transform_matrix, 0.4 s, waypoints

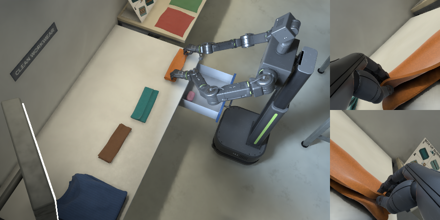R 658 -119 834, 40 0 -91, 91 1 40, 0, tips 14 34 103, 19 46 106, 3 45 104, -10 41 102, -23 42 92. L 660 116 833, 41 0 -91, -91 0 -41, 1, tips 14 -35 103, 18 -49 106, 4 -47 105, -11 -42 102, -24 -44 92. Base. Camera 262 1352 2641, 17 -46 -87, -92 -39 3
right matrix: -0.004 0.915 0.404 0.658 1.000 0.006 -0.005 -0.119 -0.007 0.404 -0.915 0.834; gripper: 0.000; thumb: 0.014 0.034 0.103; index: 0.019 0.046 0.106; middle: 0.003 0.045 0.104; ring: -0.010 0.041 0.102; little: -0.023 0.042 0.092
left matrix: 0.001 -0.913 0.408 0.660 -1.000 -0.002 -0.001 0.116 0.001 -0.408 -0.913 0.833; gripper: 0.001; thumb: 0.014 -0.035 0.103; index: 0.018 -0.049 0.106; middle: 0.004 -0.047 0.105; ring: -0.011 -0.042 0.102; little: -0.024 -0.044 0.092
base: 0.000 0.000 0.000

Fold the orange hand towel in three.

right gripper: 0.046; thumb: 0.013 0.008 0.104; index: 0.018 0.069 0.105; middle: 0.003 0.068 0.105; ring: -0.011 0.066 0.103; little: -0.024 0.068 0.093
left gripper: 0.045; thumb: 0.012 -0.009 0.105; index: 0.018 -0.070 0.105; middle: 0.004 -0.067 0.105; ring: -0.011 -0.067 0.103; little: -0.024 -0.069 0.092
